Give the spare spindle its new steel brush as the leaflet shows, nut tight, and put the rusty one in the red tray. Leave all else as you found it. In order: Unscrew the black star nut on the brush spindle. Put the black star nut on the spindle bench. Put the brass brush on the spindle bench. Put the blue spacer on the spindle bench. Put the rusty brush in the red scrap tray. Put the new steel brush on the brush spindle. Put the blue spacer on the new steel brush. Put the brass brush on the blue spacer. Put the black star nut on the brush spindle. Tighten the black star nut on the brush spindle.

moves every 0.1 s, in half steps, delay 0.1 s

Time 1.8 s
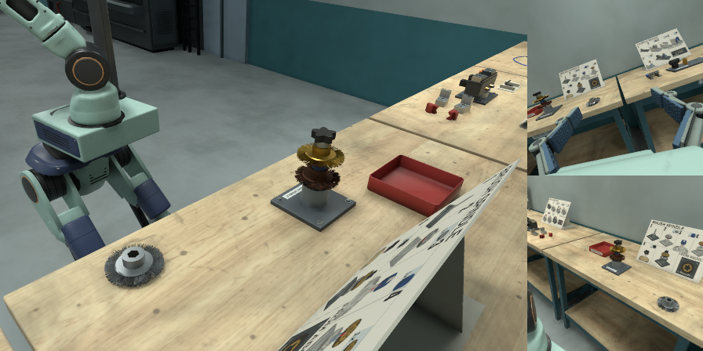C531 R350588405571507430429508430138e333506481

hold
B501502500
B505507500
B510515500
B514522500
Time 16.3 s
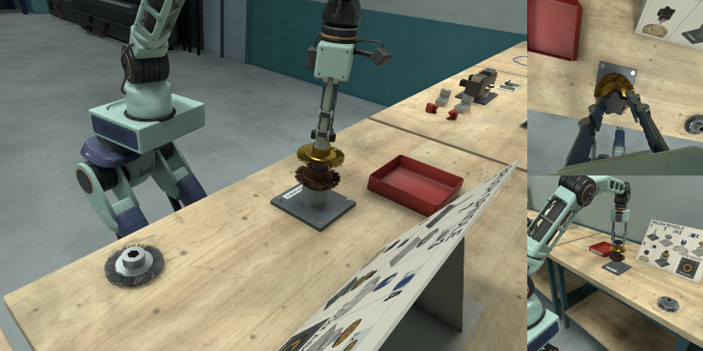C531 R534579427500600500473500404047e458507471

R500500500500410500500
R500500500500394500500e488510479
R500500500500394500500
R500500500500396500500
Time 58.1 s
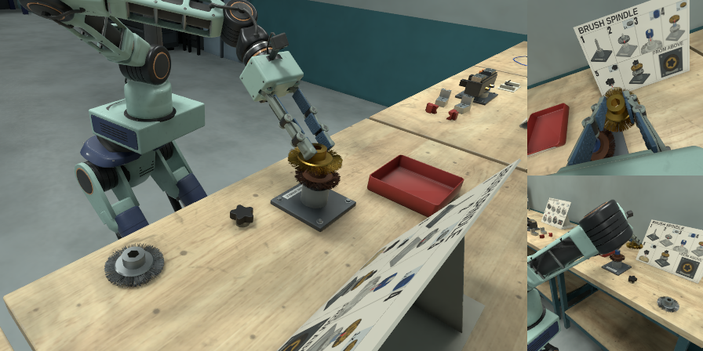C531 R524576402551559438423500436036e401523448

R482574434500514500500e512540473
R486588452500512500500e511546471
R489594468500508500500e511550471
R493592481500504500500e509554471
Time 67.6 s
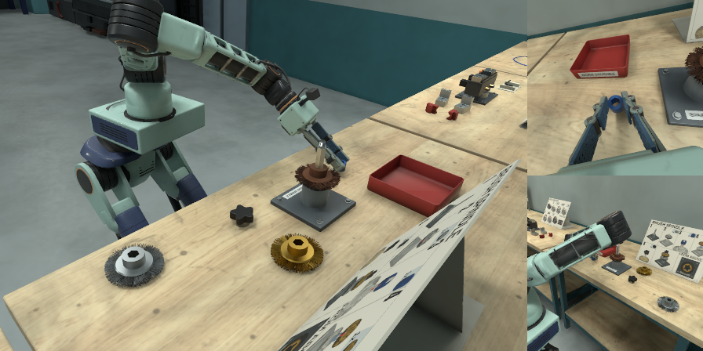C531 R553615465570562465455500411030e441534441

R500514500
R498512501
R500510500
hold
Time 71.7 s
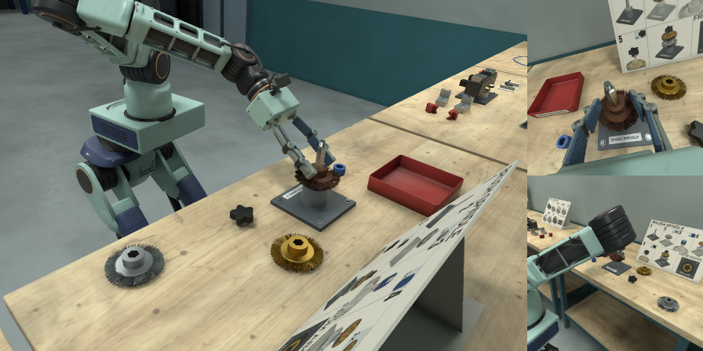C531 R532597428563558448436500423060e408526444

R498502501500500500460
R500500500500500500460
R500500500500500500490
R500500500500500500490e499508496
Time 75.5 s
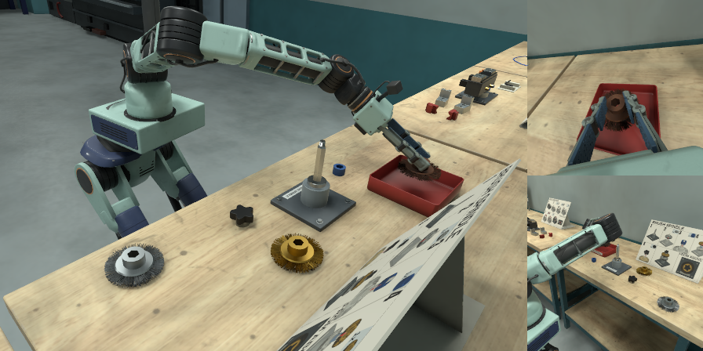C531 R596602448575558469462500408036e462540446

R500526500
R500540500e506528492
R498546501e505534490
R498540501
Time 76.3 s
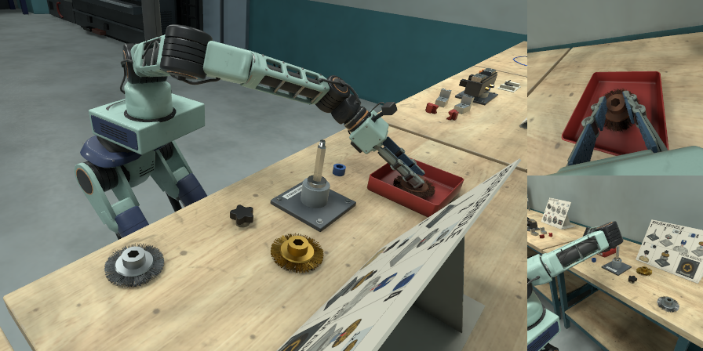C531 R596614448576557469462500408037e464548444

hold
hold
R499506498501500502527
hold
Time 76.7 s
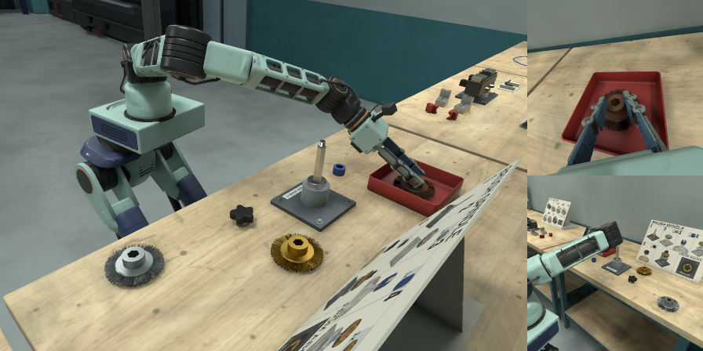C531 R596614448576557469462500408036e464548445

hold
hold
hold
hold
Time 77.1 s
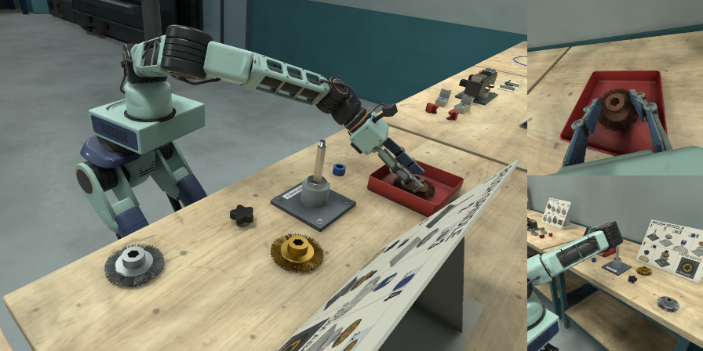C531 R596615448575558469462500408064e464548445

R498494501
R498482501
R494460500e487478500
R488434496e477462502
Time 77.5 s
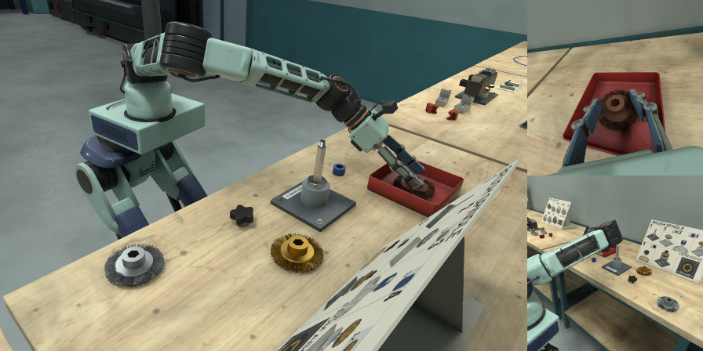C531 R596612448575558469462500408064e463546445

R478418486500502500500e466446505
R466412474500504500500e456440507
R455418461500506500500e444442504
R444434447500510500500e439452500
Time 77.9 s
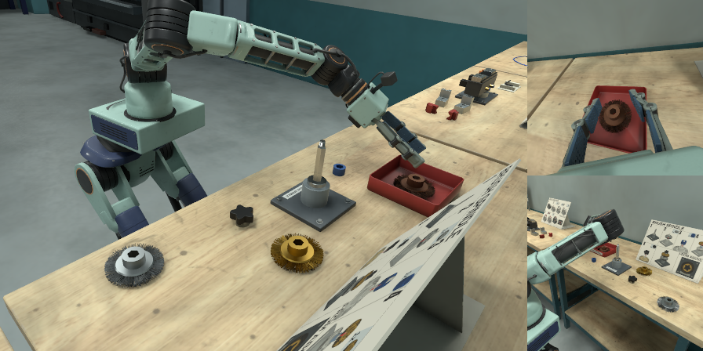C531 R590594444575558467460500408064e456536446

R435454436500512500500e433464496
R433472428501512502500e434476493
R431484422501512502500e434484493
R430496420501512502500e436488492
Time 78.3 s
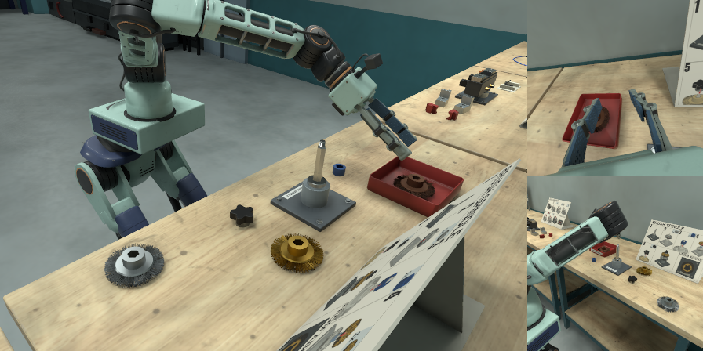C531 R577585432572558462453500412064e442528445

R431500422500512500500e439492494
R429500423500512500500e439494496
R425500424501514502500e441494499
R422500427501514502500e439492502
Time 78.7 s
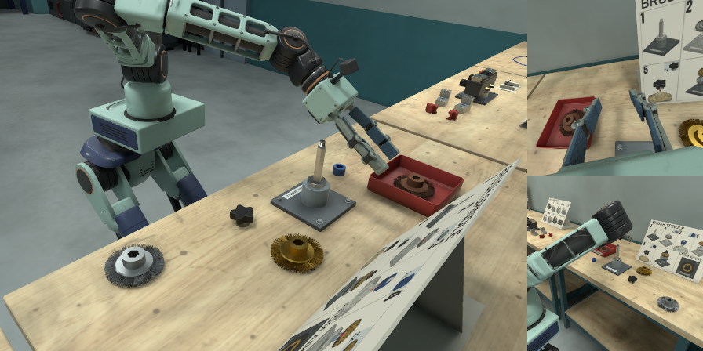C531 R559585413567559455444500417064e428526444

R419502431500514500500e438492504
R416502436500514500500e437492509
R412500441501514502500e439492513
R409498445501514502500e436490516
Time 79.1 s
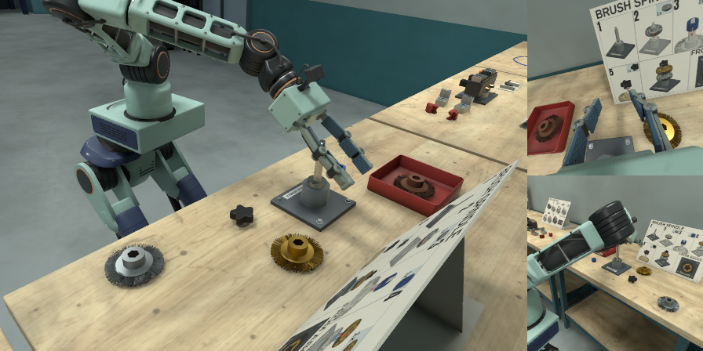C531 R543585400563559449437500422064e414524445

R407500452501514502500e437490520
R404502455501514502500e436490524
R400502462501514502500e433490527
R400500469500514500500
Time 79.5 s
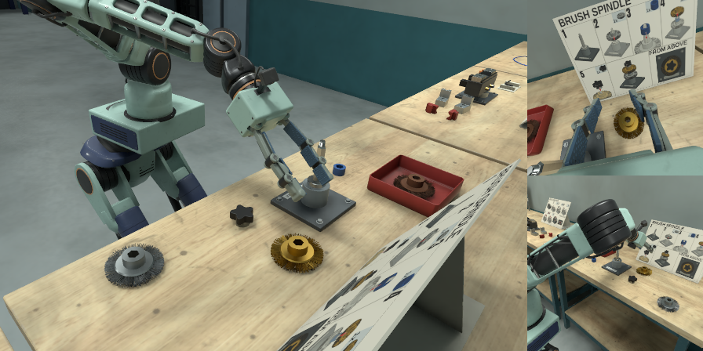C531 R519585388556560442428500430064e399522449

R400500473500514500500
R397500476501512502500e436490541
R399500482501512502500e437492543
R397500489503514501500e440492548
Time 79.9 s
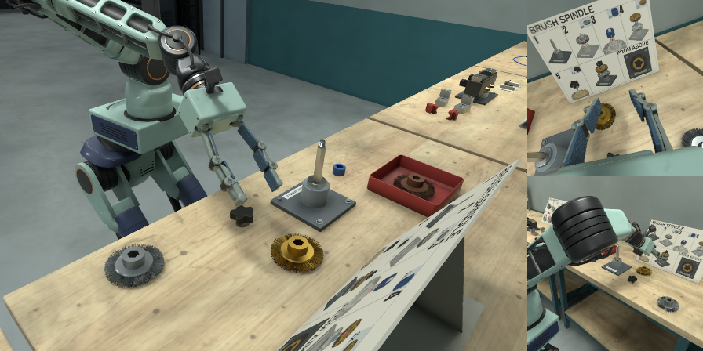C531 R496584383550560437422500438064e384520458

R395502490503514501500
R396502492500512500500
R393506490500512500500
R396510492501512502500e450502551
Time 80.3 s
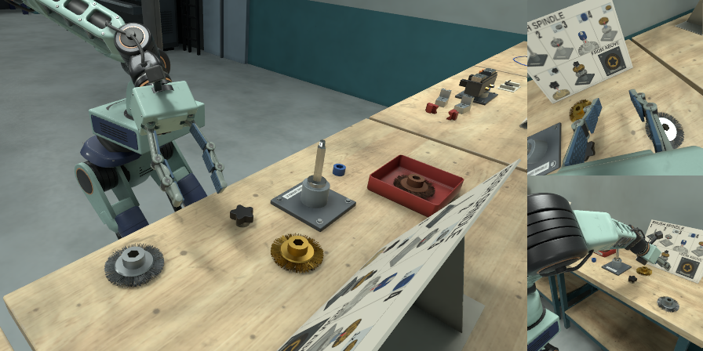C531 R472585381544560433416500446064e371519469

R402524492501512502500e453514542
R408540491503512501500e454524533
R423556493503510501500
R444568496500508500500
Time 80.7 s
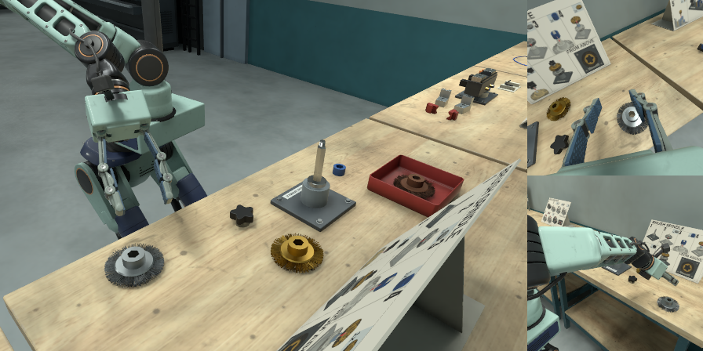C531 R451591379537561430412500453064e360521479

R470562498
R489546499
R497528499
R500510500
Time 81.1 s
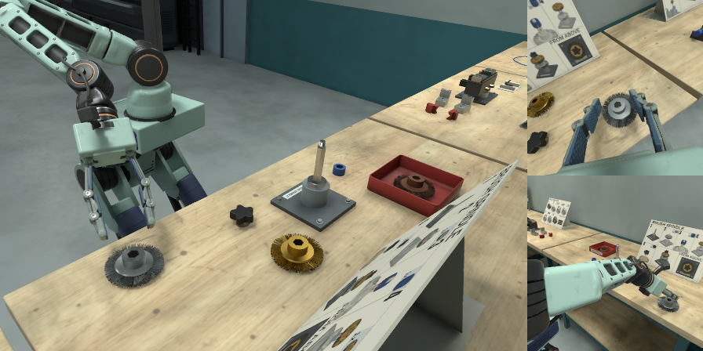C531 R445604379536561429411501455064e353532478

hold
hold
hold
hold
R502512495
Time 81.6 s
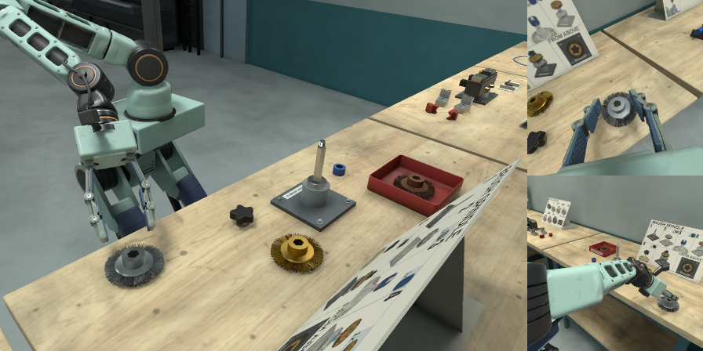C531 R445604379536561429410500455064e353533477

R506524492
R509534489
R509538489e497544472
R507534489e498538475
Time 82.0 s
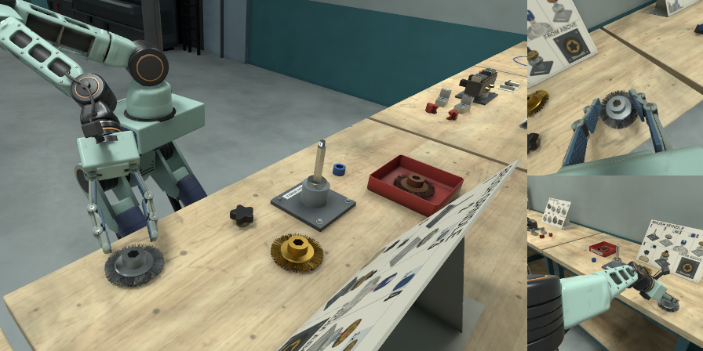C531 R446609378536561429411500455064e353537474

R506524492500500500460e500524483
R502512495500500500460e499514492
R499504498500500500460
R500500500500500500460
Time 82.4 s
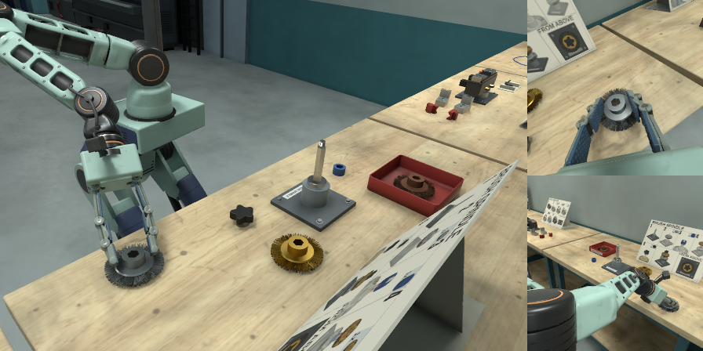C531 R447614376536561429411500455046e353543470

R500500500500500500460
hold
hold
hold
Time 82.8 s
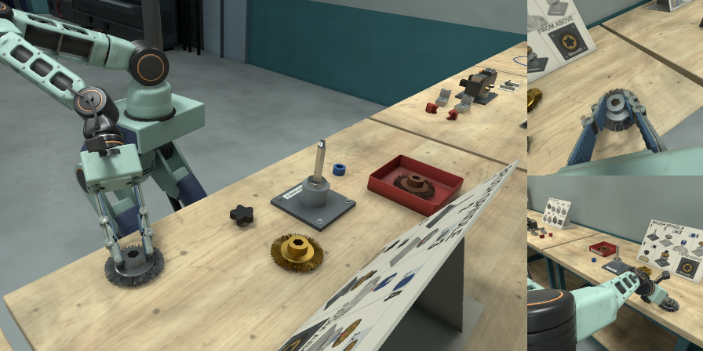C531 R447614376536561429411500455037e353543470

hold
R500490500
R503474503
R514450510
R527432518500498500500e522442516
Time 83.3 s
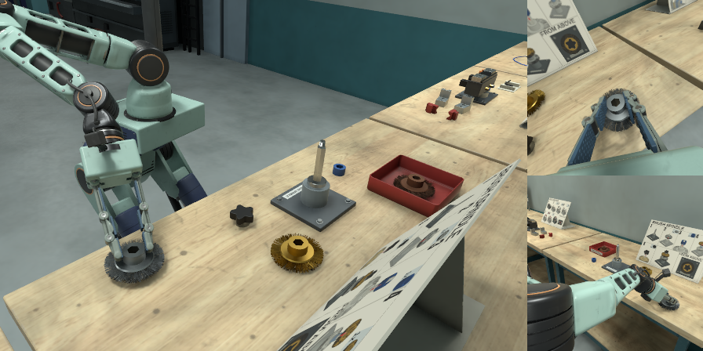C531 R448612376536561429411500455037e353541471

R546428529500496500500e527442512
R560436539498496501500e532448506
R571444545498494501500e535456498
R576454548500492500500e535464492
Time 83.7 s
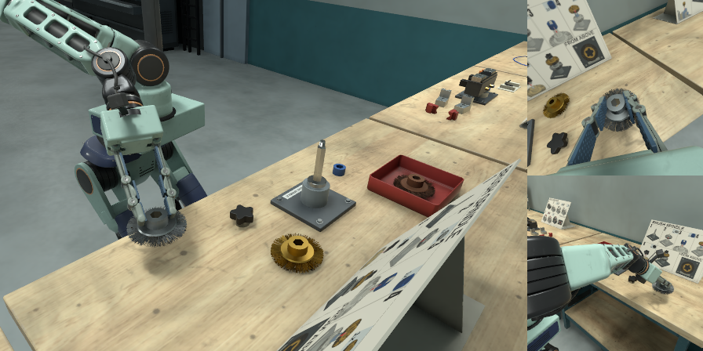C531 R459596383537561430412500453037e359528473

R581460550500492500500e538470487
R582466552500494500500
R582468554500494500500
R582470552499492498500
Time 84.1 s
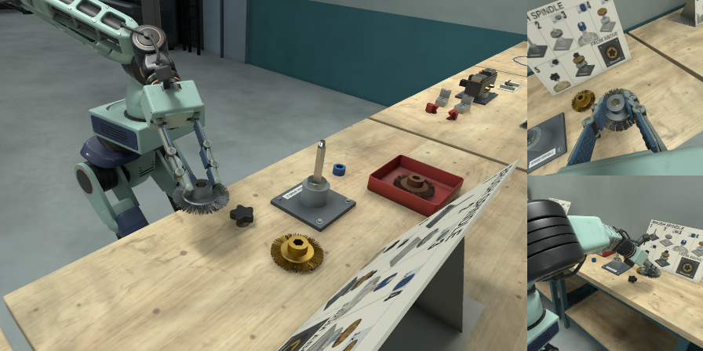C531 R477588394540562432414500449037e369520471

R584470553499492498500e548478479
R582468554500492500500e554478479
R582468552500492500500
R582470552499492498500
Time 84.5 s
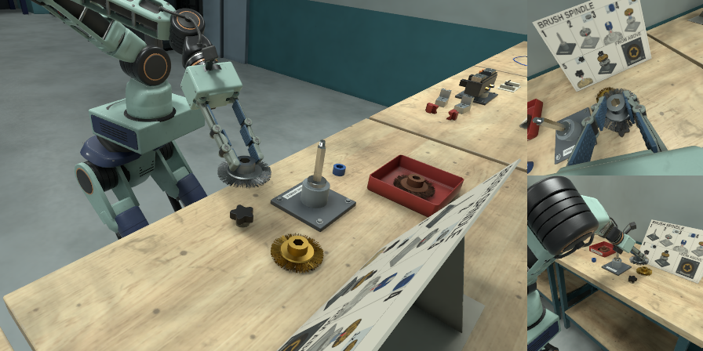C531 R493582404544561434417500445037e380514466

R582470552499492498500
R582470552500492500500e565478492
R582470554500492500500e567482492
R582472554499492498500e568482495
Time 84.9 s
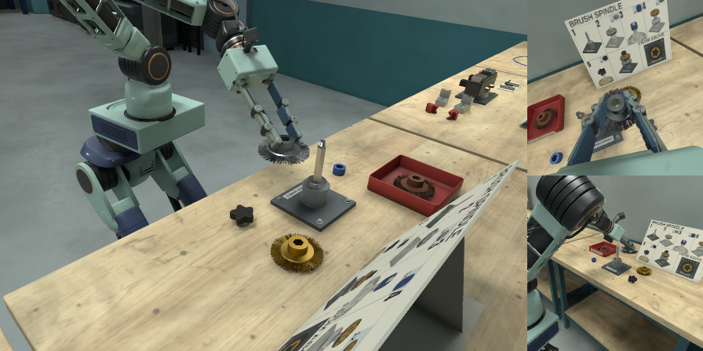C531 R514575417548561437420500439037e395508464

R574476549499492498500e565484499
R566484543499494498500e559488499
R546494529499496498500e542496498
R527500518e527500497
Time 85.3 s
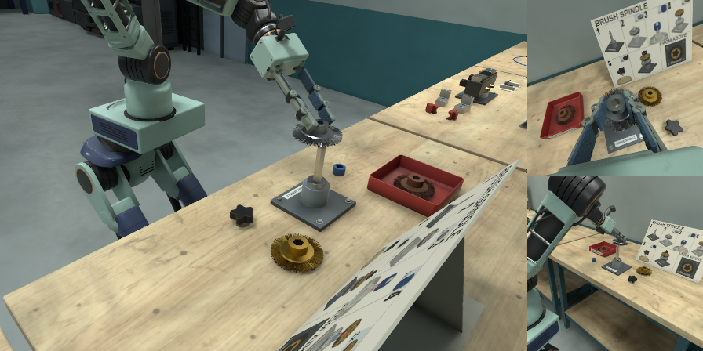C531 R529571426550561439423500436037e409504464

R509500507500498500500
hold
hold
R501500502
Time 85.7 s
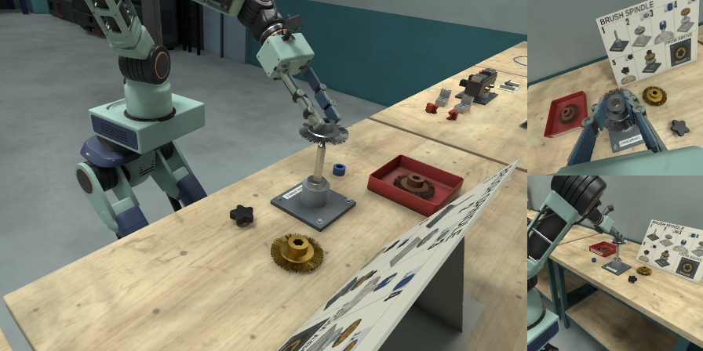C531 R532571428551561440424500435037e412504463

hold
R500500500
R499508498
R500518500
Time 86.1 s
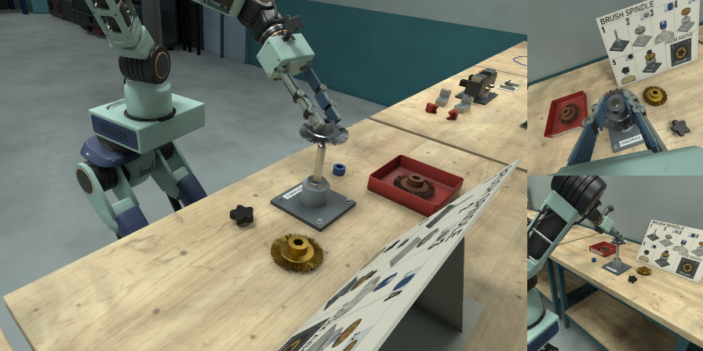C531 R532571428551561439424500435037e412504463

R499526503
R498528501
R498530501
R501532502
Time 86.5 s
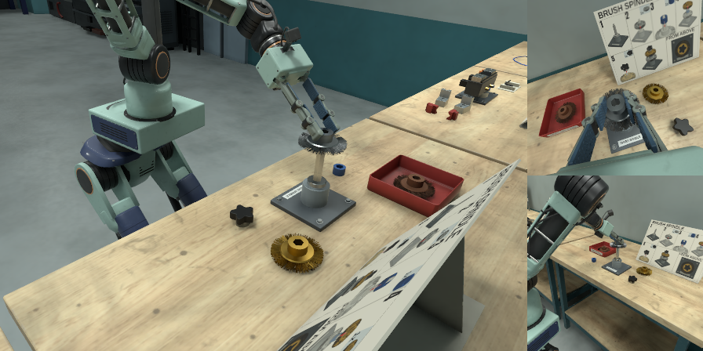C531 R532576428551561439424500435037e414505462

R499544498e516518480
R500556500e518524473
R500562500e520526472
R498558501e522526473
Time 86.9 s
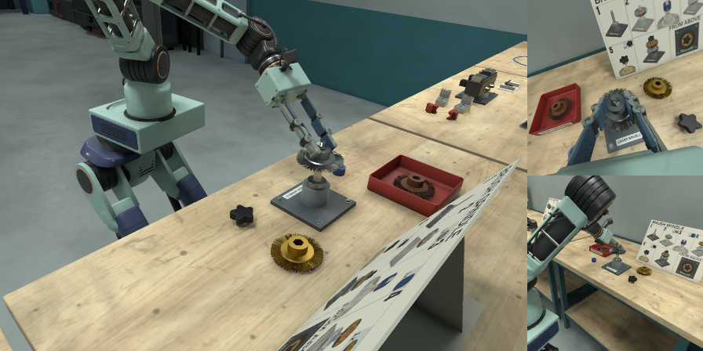C531 R532588428551561439424500435037e417509458

R500544500e516522480
R498528501e511514488
R498516501e506508492
R500508500e502506495
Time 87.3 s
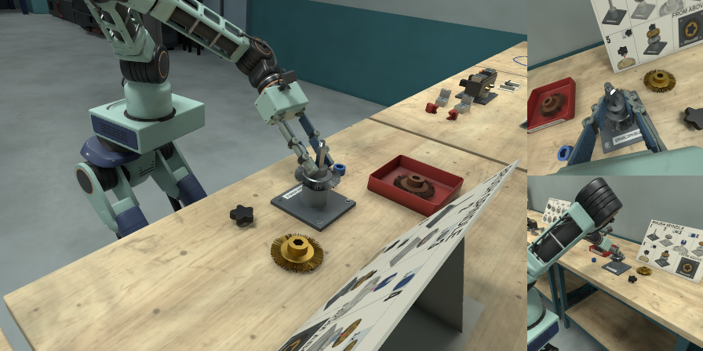C531 R532597428551561439424500435037e421513453

hold
hold
hold
R500506500503500501527
hold
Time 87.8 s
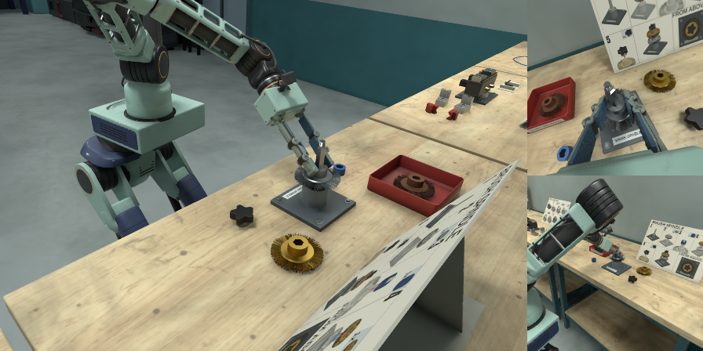C531 R532597428552560439424500435037e421514452

hold
hold
hold
hold
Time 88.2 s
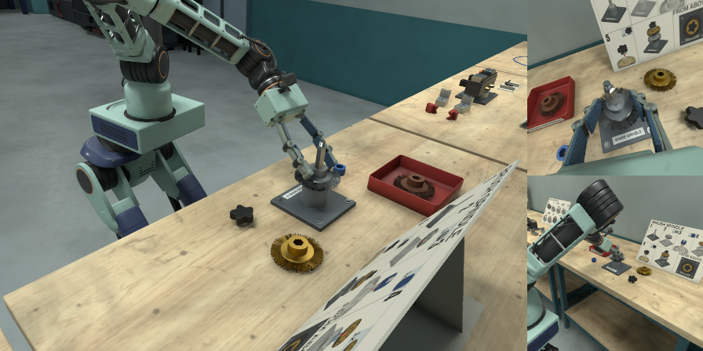C531 R532598428551561440424500435064e421514452

R497496503
R493490509
R483480519
R471470533
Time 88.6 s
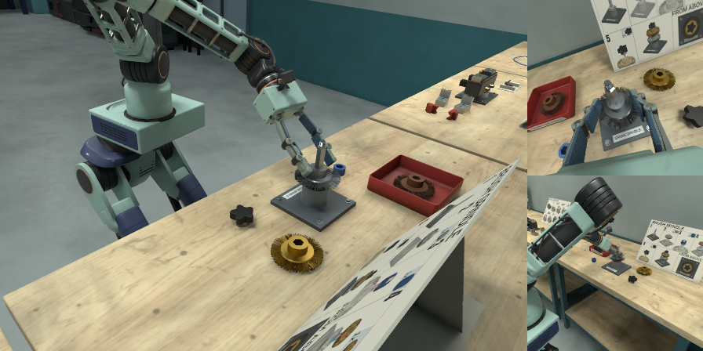C531 R531596430551561440424500435064e420513453

R480478553500494500494e483476525
R508500573500484500500e506494504
R533522577500478500500e530510490
R546534579501474502500e544520481
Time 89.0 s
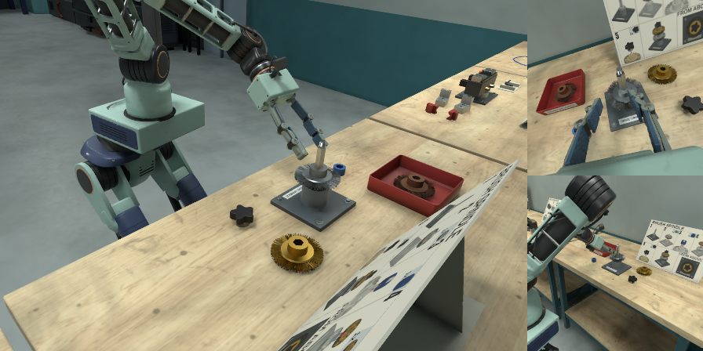C531 R530594443556561444429501430058e417509457

R553538573501472502500e551526476
R554542570500472500500e555532475
R552540565500474500500e551534476
R545534556502478499500e544532481
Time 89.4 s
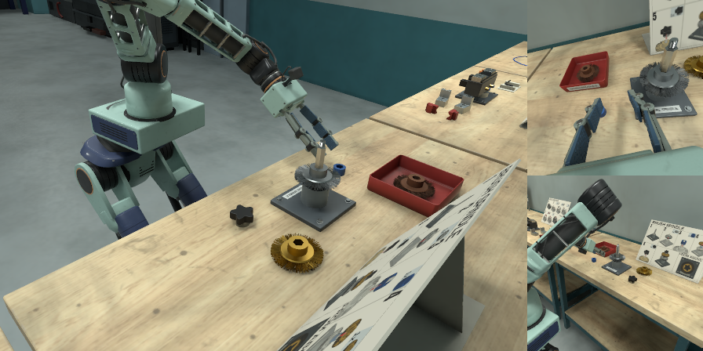C531 R542602459566561456445499417058e429514453

R534526543502482499500e533526484
R522516528500488500500e519516489
R512510515500492500500
hold
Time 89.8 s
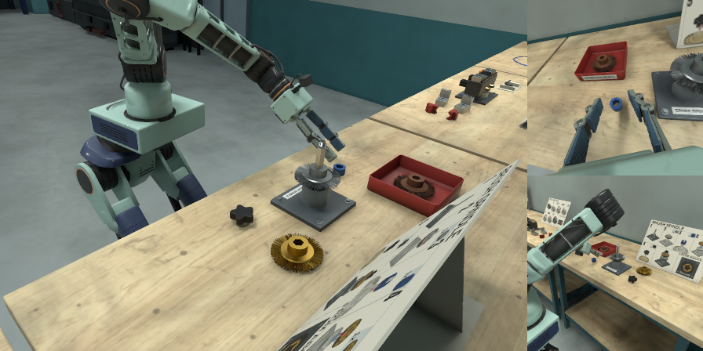C531 R549607466570561463454500411058e437520449

R500500500
hold
hold
hold
R506512498
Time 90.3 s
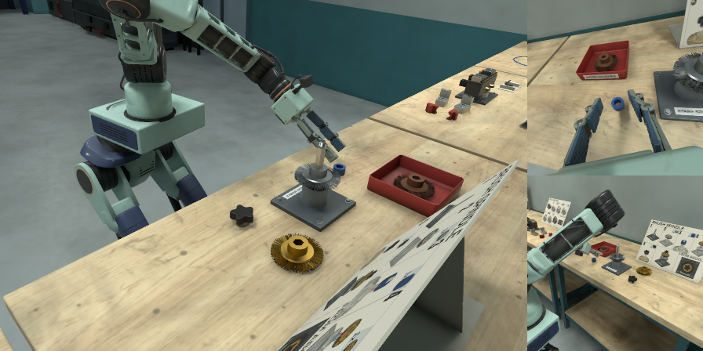C531 R549608467571561465455500411058e437520449

R511524494
R514534493
R516538492
R514532493
